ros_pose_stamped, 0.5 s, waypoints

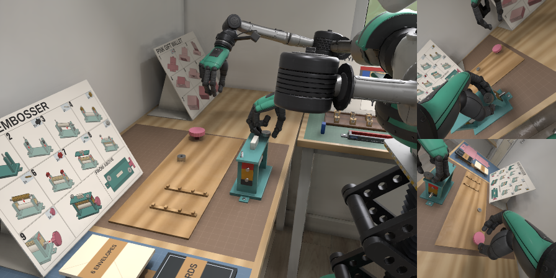R 552 -340 913, 0 1 -100, 50 87 1, 28, tips 15 25 124, 23 69 126, 6 68 126, -10 40 66, -21 39 60. L 393 -133 864, 0 -1 -100, -95 31 0, 29, tips 15 -25 124, 24 -68 125, 7 -69 125, -10 -40 66, -21 -39 59. Base. Camera 459 859 1295, 9 -90 -42, -99 -10 1
right_pose: {position: {x: 0.5519, y: -0.3403, z: 0.9132}, orientation: {x: -0.258, y: -0.966, z: -0.003, w: 0.001}}
right_gripper: {position: 0.0284}
right_thumb: {thumb_x: 0.0152, thumb_y: 0.0250, thumb_z: 0.1243}
right_index: {index_x: 0.0232, index_y: 0.0685, index_z: 0.1256}
right_middle: {middle_x: 0.0061, middle_y: 0.0681, middle_z: 0.1256}
right_ring: {ring_x: -0.0099, ring_y: 0.0400, ring_z: 0.0662}
right_little: {little_x: -0.0208, little_y: 0.0388, little_z: 0.0598}
left_pose: {position: {x: 0.3933, y: -0.1326, z: 0.8637}, orientation: {x: 0.588, y: -0.809, z: 0.005, w: 0.004}}
left_gripper: {position: 0.0289}
left_thumb: {thumb_x: 0.0152, thumb_y: -0.0246, thumb_z: 0.1241}
left_index: {index_x: 0.0241, index_y: -0.0682, index_z: 0.1252}
left_middle: {middle_x: 0.0065, middle_y: -0.0688, middle_z: 0.1249}
left_ring: {ring_x: -0.0100, ring_y: -0.0400, ring_z: 0.0660}
left_little: {little_x: -0.0210, little_y: -0.0391, little_z: 0.0592}
base: {forward: 0.0000, left: 0.0000, turn_left: 0.000}

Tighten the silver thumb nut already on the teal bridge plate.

right_pose: {position: {x: 0.5521, y: -0.3403, z: 0.9132}, orientation: {x: -0.258, y: -0.966, z: -0.004, w: 0.001}}
right_gripper: {position: 0.0283}
right_thumb: {thumb_x: 0.0144, thumb_y: 0.0244, thumb_z: 0.1243}
right_index: {index_x: 0.0232, index_y: 0.0686, index_z: 0.1255}
right_middle: {middle_x: 0.0060, middle_y: 0.0682, middle_z: 0.1256}
right_ring: {ring_x: -0.0099, ring_y: 0.0400, ring_z: 0.0656}
right_little: {little_x: -0.0207, little_y: 0.0387, little_z: 0.0598}
left_pose: {position: {x: 0.3935, y: -0.1327, z: 0.8630}, orientation: {x: 0.896, y: -0.444, z: 0.001, w: -0.004}}
left_gripper: {position: 0.0290}
left_thumb: {thumb_x: 0.0153, thumb_y: -0.0242, thumb_z: 0.1239}
left_middle: {middle_x: 0.0065, middle_y: -0.0689, middle_z: 0.1249}
left_ring: {ring_x: -0.0100, ring_y: -0.0402, ring_z: 0.0658}
left_little: {little_x: -0.0214, little_y: -0.0390, little_z: 0.0588}
